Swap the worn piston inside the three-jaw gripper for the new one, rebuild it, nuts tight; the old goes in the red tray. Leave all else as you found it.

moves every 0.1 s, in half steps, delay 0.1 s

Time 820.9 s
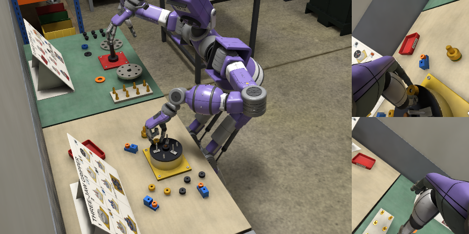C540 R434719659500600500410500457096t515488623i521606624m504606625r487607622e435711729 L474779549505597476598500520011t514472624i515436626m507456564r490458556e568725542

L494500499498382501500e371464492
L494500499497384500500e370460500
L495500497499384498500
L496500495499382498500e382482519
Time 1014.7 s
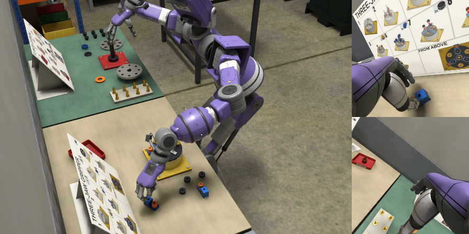C540 R434719659500600500410500457096t515488623i521606624m504606625r487607622e435710730 L469784483501600500560499580035t514478624i524429625m506429625r490460566e547721539

L500502500
L500502500
L499510498t501503500i500496500m500496500
L500530497
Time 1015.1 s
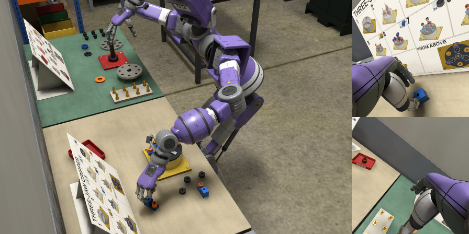C540 R434719659500600500410500457096t515488623i521606624m504606625r487607622e435710730 L469785483500600500560500580035t514478624i524429625m506429625r490460566e548722539

L502546496
L503544498
L502530499
hold
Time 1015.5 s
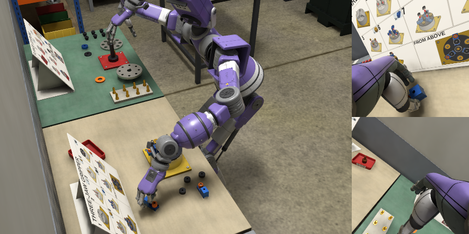C540 R434719659500600500410500457096t515488623i521606624m504606625r487607622e435710730 L469792483500600500560500580041t515481624i524425625m506425625r490460566e546724539

hold
hold
L500500503t500495500i500504500m500504500
L499498506t500494500i500505500m500505500
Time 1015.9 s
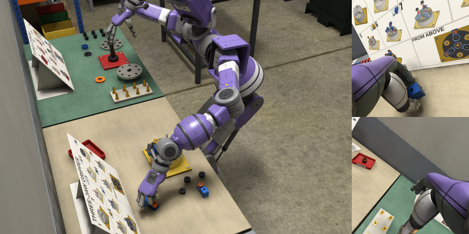C540 R434719659500600500410500457096t515488623i521606624m504606625r487607622e435710730 L469794483500600500560500580041t515481624i524425625m506425625r490460566e546725539

Li500505500m500505500
Lt500495500i500505500m500505500
Lt500496500i500505500m500505500
Lt500496500i500505500m500505500
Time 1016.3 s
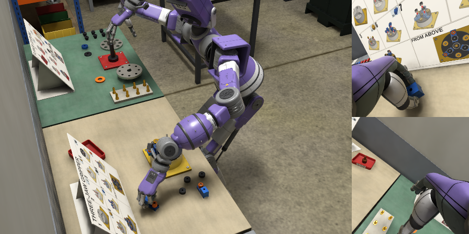C540 R434719659500600500410500457096t515488623i521606624m504606625r487607622e435710730 L469794483500600500560500580028t515474624i524432625m506432625r490460566e546725539

Lt500496500i500505500m500505500
Lt499496500i500505500m500505500
Lt499500500i500503500m500501500
Lt501491497i499504498m500504498r500500499
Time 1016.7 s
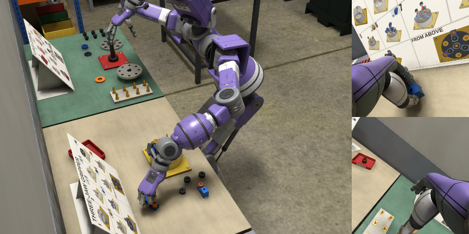C540 R434719659500600500410500457096t515488623i521606624m504606625r487607622e435710730 L469794483500600500560500580021t515472625i524436626m506436626r490460566e546725539

Lt502481493i498507497m499508496r500500497
Lt503473490i498511496m499511495
Lt502476491r500500497
Li498512496m500512495r500500497
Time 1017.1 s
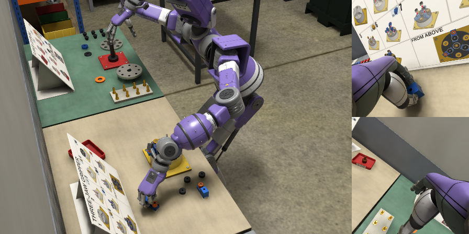C540 R434719659500600500410500457096t515488623i521606624m504606625r487607622e435710730 L469794483500600500560500580018t516469624i523436625m506437625r490460563e546725539

Lt502477492
Lr500500497
hold
L500498500r500499497
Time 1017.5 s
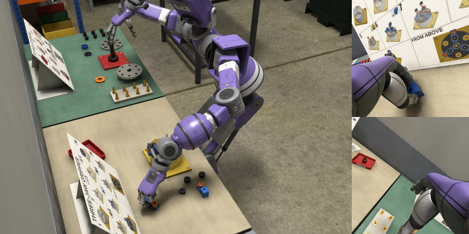C540 R434719659500600500410500457096t515488623i521606624m504606625r487607622e435710730 L469794483500600500560500580018t515469624i523437625m507437625r490460560e546725539

L500486500
L500470500
L501448502r500499498
L505430506
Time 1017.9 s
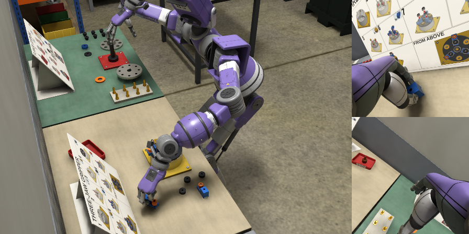C540 R434719659500600500410500457096t515488623i521606624m504606625r487607622e435710730 L469790483500600500559500580018t515469624i523437625m507437625r490459557e547724539

Re500500500 L510410515e530470502
L515398529
L522398551
L531412572
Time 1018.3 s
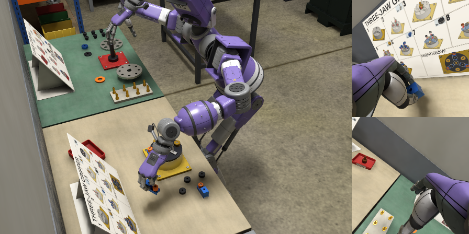C540 R434719659500600500410500457096t515488623i521606624m504606625r487607622e435710730 L471771488499600500559501580018t515469624i523437625m507437625r490458556e553719540

L539440592
L544462605
L548484613
L549494617
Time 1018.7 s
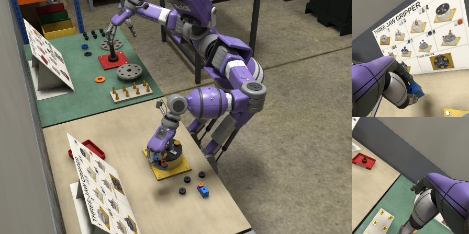C540 R434719659500600500410500457096t515488623i521606624m504606625r487607622e435710730 L479760507499600499559501580018t516469624i523437625m507437625r490458556e567719541

L549502611
L546504604
L538506584
L529508559
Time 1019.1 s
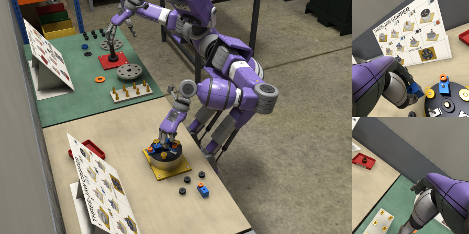C540 R434719659500600500410500457096t515488623i521606624m504606625r487607622e435710730 L489760529499600499559501580018t516469624i523437625m507437625r490458556e578724545

L515516532
L504522512
L501516502
hold
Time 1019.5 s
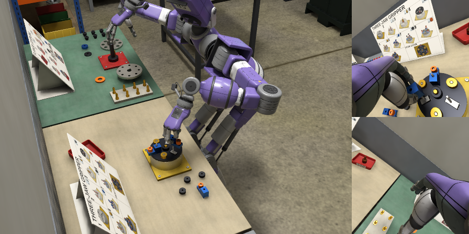C540 R434719659500600500410500457096t515488623i521606624m504606625r487607622e435710730 L492763535500600500560500580018t516469624i523437625m507437625r490458556e582726546

hold
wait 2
L500504500
L498508501500502500500
L498510501
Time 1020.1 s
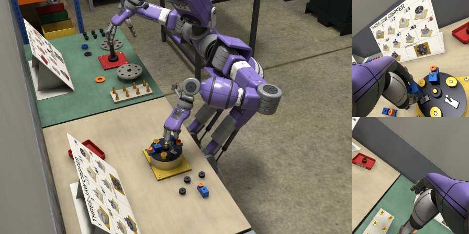C540 R434719659500600500410500457096t515488623i521606624m504606625r487607622e435710730 L492764535500600500560500580018t516469624i523437625m507437625r490458556e582726546

L500510500
L500512500
L500512500
L501510502
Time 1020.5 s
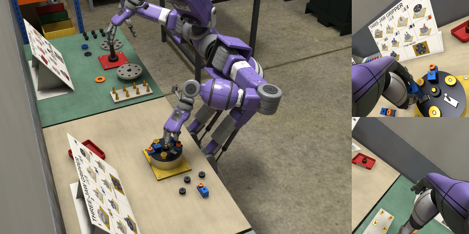C540 R434719659500600500410500457096t515488623i521606624m504606625r487607622e435710730 L492766535500600500560500580018t516469624i523437625m507437625r490458556e582726547

L501510502
L500512500
L500512500
L500510500t501477492i500512497r500499500
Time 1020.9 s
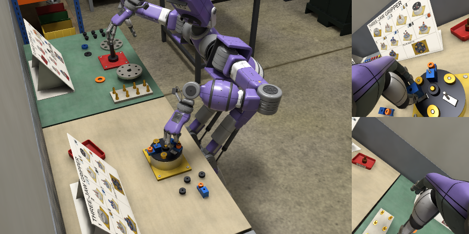C540 R434719659500600500410500457096t515488623i521606624m504606625r487607622e435710730 L492768535500600500560500580018t516469624i523437625m507437625r490458556e582727547

L500510500
L498512501
L498514501
L498514501e498506501
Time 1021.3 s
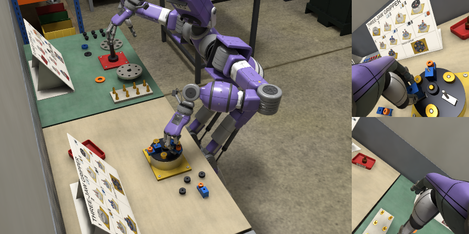C540 R434719659500600500410500457096t515488623i521606624m504606625r487607622e435710730 L492771535500600500560500580018t515470624i525438625m507437625r490457556e583727547

L500512500e500508500
L503510500
L503510500
L500512500
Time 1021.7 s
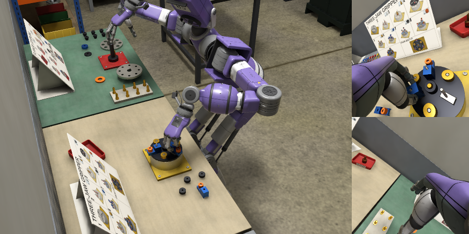C540 R434719659500600500410500457096t515488623i521606624m504606625r487607622e435710730 L492773535500600500560500580018t514470624i525438625m507437625r490457556e583728547

L500512500
L500512500
L500512500t504476491i498510496
L500500500
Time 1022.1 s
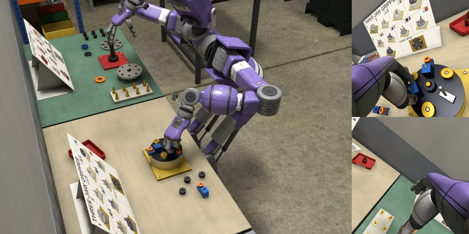C540 R434719659500600500410500457096t515488623i521606624m504606625r487607622e435710730 L492775535500600500560500580018t514470624i525438625m507437625r490457556e583728547

hold
hold
hold
hold
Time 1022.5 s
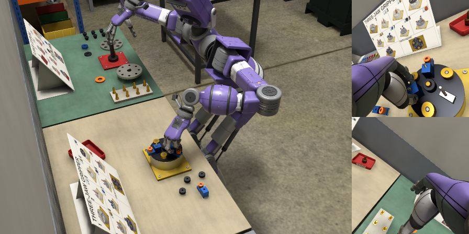C540 R434719659500600500410500457096t515488623i521606624m504606625r487607622e435710730 L492776535500600500560500580018t515469624i525437625m507437625r490457556e583728547

hold
L500502500499496498500
L500504500499492498500
L500506500500500500500
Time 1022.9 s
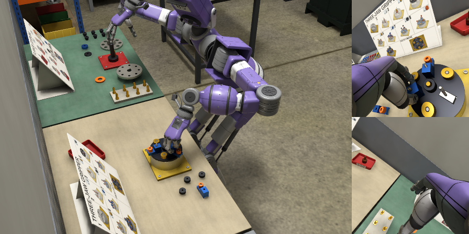C540 R434719659500600500410500457096t515488623i521606624m504606625r487607622e435710730 L492776535500600500559500581018t515469624i525437625m507437625r490457556e582728547

L500504500500510500500
L500502500500506500500
L500502500500498500500
L500502500500496500500
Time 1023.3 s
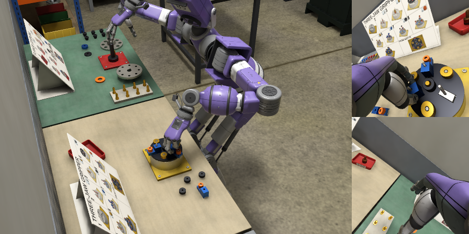C540 R434719659500600500410500457096t515488623i521606624m504606625r487607622e435710730 L492776535500600500561500579018t516469624i525437625m507437625r490457556e583728547

hold
hold
Lt502488497i499506499m499506498
Lt499500500i500501500m500501500
Lt500501500i500499500m500499500
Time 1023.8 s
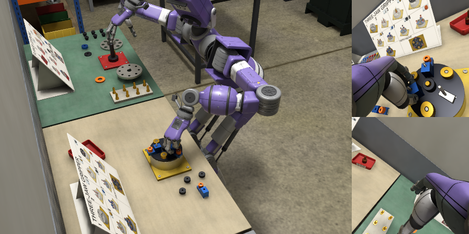C540 R434719659500600500410500457096t515488623i521606624m504606625r487607622e435710730 L492776535500600499560500580018t516470624i525437625m507437625r490457556e582728547

Lt500501500i500498500m500498500
Lt500501500i500497500m500498500
Lt500502500i500497500m500497500
Lt500506500i500494500m500494500r500502504
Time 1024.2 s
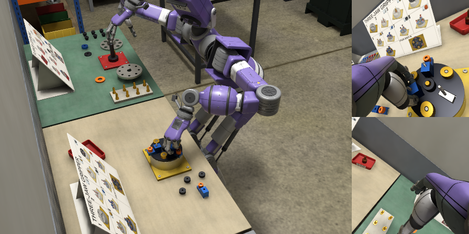C540 R434719659500600500410500457096t515488623i521606624m504606625r487607622e435710730 L492777535500600500560500580023t515472624i525434625m507434625r490457556e582728547

Li499495500r500501505
Lr500501505
Lr500501506
hold
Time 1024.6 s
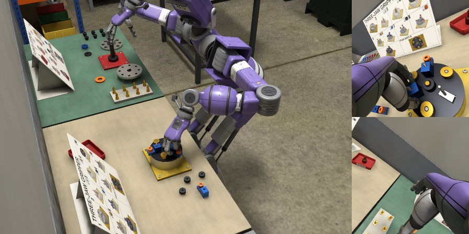C540 R434719659500600500410500457096t515488623i521606624m504606625r487607622e435710730 L492777535500600500560500580034t515478624i524429625m507429625r490458561e582728547

L500498500r500501504
L500486500
L499466498
L504452492500502500500
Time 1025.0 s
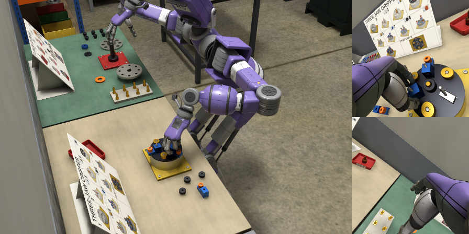C540 R434719659500600500410500457096t515488623i521606624m504606625r487607622e435710730 L492775535500600499560500580034t515478624i524429625m507429625r490460566e582728547

L512450480500504500500
L531458455500512500500
L553474425500520500500
L571488403500528500500e561532539
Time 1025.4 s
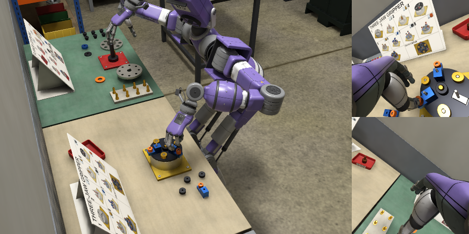C540 R434719659500600500410500457096t515488623i521606624m504606625r487607622e435710730 L496766528500600499565500576034t515478624i524429625m507429625r490460566e585728548

L581500396500532500500e547530534
L581512393500534500500e534526527
L578526398500534500500e522516518
L566548413498532501500e509510508
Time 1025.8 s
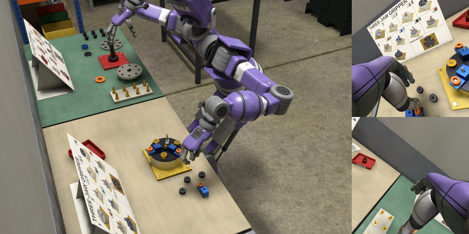C540 R434719659500600500410500457096t515488623i521606624m504606625r487607622e435710730 L512766507500600500580500560034t515478624i524429625m507429625r490460566e595734555

L551576432497528500500e502508503
L531584458497520500500e496508498
L515574480499512498500
L505548496
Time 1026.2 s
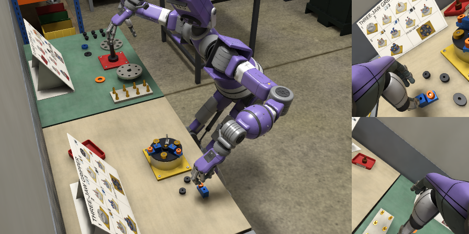C540 R434719659500600500410500457096t515488623i521606624m504606625r487607622e435710730 L521781495499600500589500545034t515478624i524429625m507429625r490460566e596736556

L500522503
L500506503
hold
hold
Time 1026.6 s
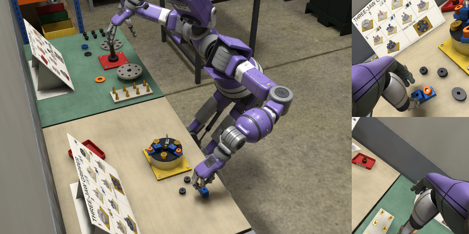C540 R434719659500600500410500457096t515488623i521606624m504606625r487607622e435710730 L521785495500600500590500545034t515478624i524429625m507429625r490460566e596736556

L499522498500502500500t500504500i500496500m499496500
L499542498500504500500
L499548498500504500500t500503500
L499536498m500499500
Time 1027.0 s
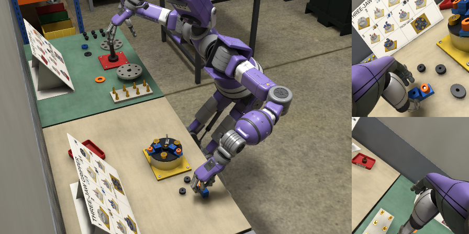C540 R434719659500600500410500457096t515488623i521606624m504606625r487607622e435710730 L521791495500600500590500543041t515481624i524425625m506425625r490460566e596736556

L500520500
hold
hold
hold
Lt500497500i500503500m500503500
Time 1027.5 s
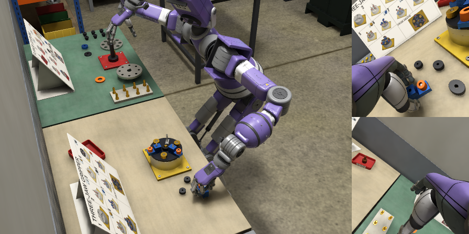C540 R434719659500600500410500457096t515488623i521606624m504606625r487607622e435710730 L521794495500600500591500543042t515481624i524425625m506425625r490460566e595736555

Lt500495500i500505500m500505500
Lt500495500i500505500m500505500
Lt500496500i500505500m500505500
Lt500496500i500505500m500505500
Li500505500m500505500
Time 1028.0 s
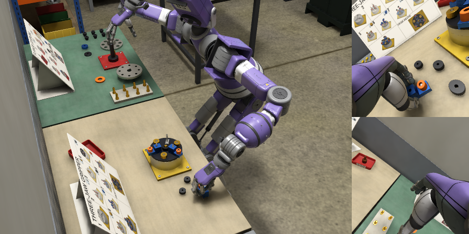C540 R434719659500600500410500457096t515488623i521606624m504606625r487607622e435710730 L521794495500600500591500543031t515476624i524430625m506430625r490460566e595736555

Lt500496500i500505500m500505500
Lt500496500i500505500m500505500
Lt500496500i500505500m500505500
Lt500499500i500501500m500501500
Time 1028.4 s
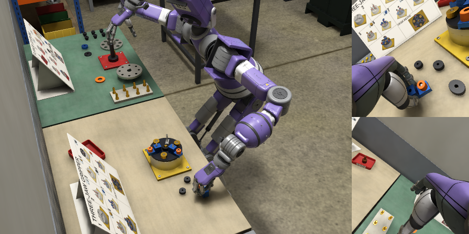C540 R434719659500600500410500457096t515488623i521606624m504606625r487607622e435710730 L521794495500600500590500543022t515473624i524436626m506436626r490460566e595736555

Lt501490497i499504498m500504498r500500499
Lt502480494i498508497m500508496r500500497
Lt502474491i498512496m500512495
Lt502476492m499511495r500500497
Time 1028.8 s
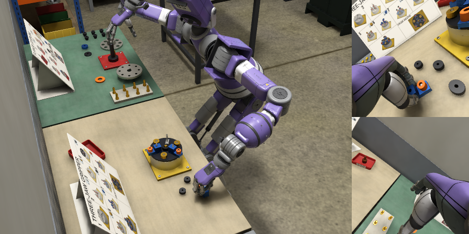C540 R434719659500600500410500457096t515488623i521606624m504606625r487607622e435710730 L521794495500600500590500543018t516471624i524437625m506438625r490460564e595736555

Lt502476491i498514495m499513494r500500497
hold
Li498513496r500500497
L500496500
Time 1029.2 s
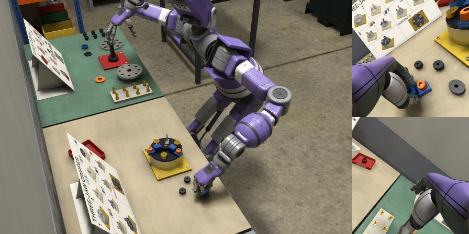C540 R434719659500600500410500457096t515488623i521606624m504606625r487607622e435710730 L521794495500600500590500543018t515470624i524438625m506438625r490460561e595736555

L500484500m499512495r500499497
L498468501500502500500
L498444504500506500500e501506502
L496420511500510500500r500499498
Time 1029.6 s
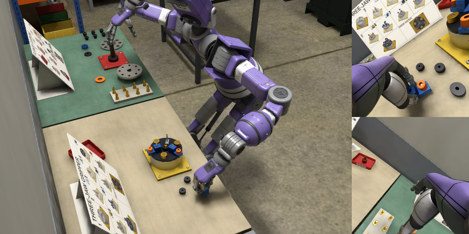C540 R434719659500600500410500457096t515488623i521606624m504606625r487607622e435710730 L521790495500600500591500542018t515470624i524438626m506438625r490459558e596735555

L486398524500516500500
L472392542500522500500
L457404565500528500500
L443422586500530500500e486492488
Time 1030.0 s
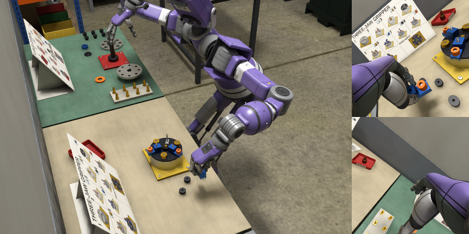C540 R434719659500600500410500457096t515488623i521606624m504606625r487607622e435710730 L517770501500600499595501530017t515470624i524438626m506438625r490458556e595735555

L434450600502530499500e482494486
L429472607502530499500e482494486
L425486612502530499500
L428494612501530502500
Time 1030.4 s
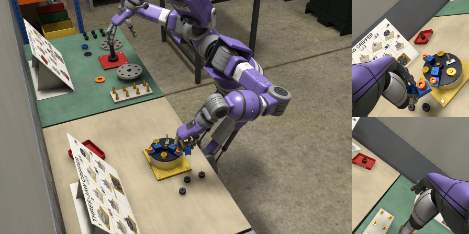C540 R434719659500600500410500457096t515488623i521606624m504606625r487607622e435710730 L504760522500600499600500509017t515470624i524438626m506438625r490458556e592733553

L428498612501528502500
L429502607501524502500
L442504588503518500500
L458508566503512500500
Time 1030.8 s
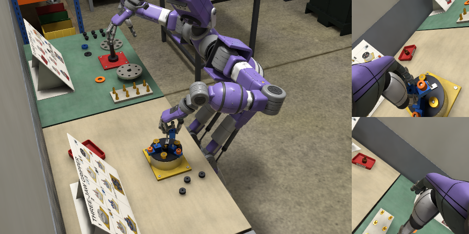C540 R434719659500600500410500457096t515488623i521606624m504606625r487607622e435710730 L489760544500600499600500491017t516470624i524438626m506438625r490458556e586729549

L477514536501506502500
L491520515
L500514503
hold
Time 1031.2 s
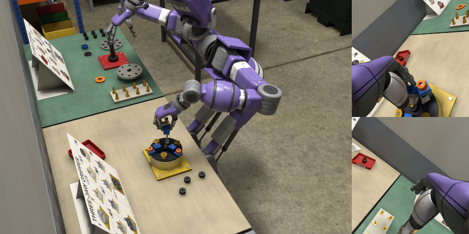C540 R434719659500600500410500457096t515488623i521606624m504606625r487607622e435710730 L485763551500600500599500487017t515470624i524438626m506438625r490458556e582727547

L500500500
L500500500
hold
L500504500500502500500
L498508501500504500500
L498512501
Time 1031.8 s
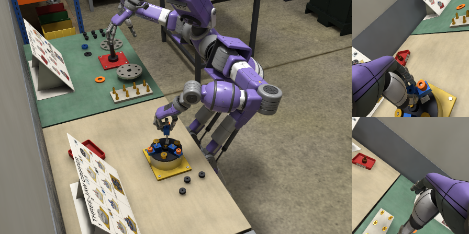C540 R434719659500600500410500457096t515488623i521606624m504606625r487607622e435710730 L485764551499600500599501487017t515470624i524438626m506438625r490458556e582727547

L498512501t501477492i498514495r499499500
L500512503
L500510503
L498510501
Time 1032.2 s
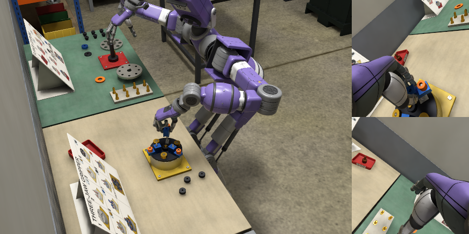C540 R434719659500600500410500457096t515488623i521606624m504606625r487607622e435710730 L485766551499600500599501485017t515470624i524438625m506438625r489457556e582727547

L500510500
L500512500
L501512502
L500510500
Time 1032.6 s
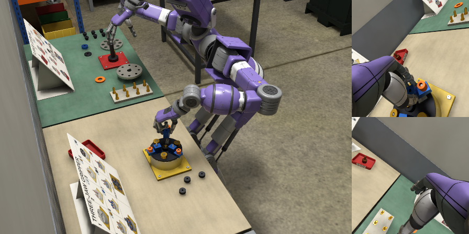C540 R434719659500600500410500457096t515488623i521606624m504606625r487607622e435710730 L485768551499600500599501485018t515470624i524438625m506438625r489457556e582727547

L500510500
L498510501
L498510501
L500510500
